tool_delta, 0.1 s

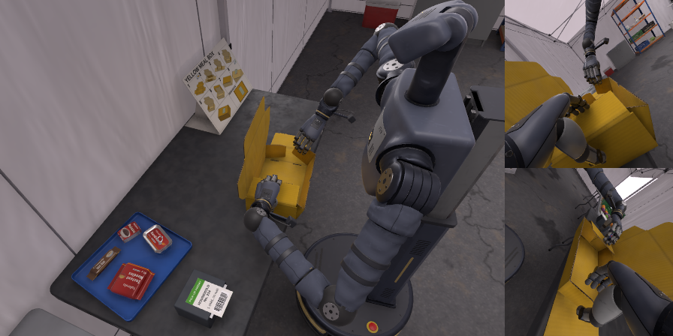R 193 908 945, -28 96 7, -51 -8 -86, 42, tips 15 18 124, 21 75 126, 4 76 126, -12 75 122, -28 78 109. L 55 909 700, 14 87 48, -25 50 -83, 85, tips 15 3 124, 21 -97 125, 4 -97 125, -12 -97 122, -28 -96 106. Base. Camera 1759, -2 73 68, 100 3 0

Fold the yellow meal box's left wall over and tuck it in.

R503499519500501502499t500500500i499501500m500500500r500500500 L500504503498501500485t500500500i499500500m500511501r500500500l500498500 B500500500
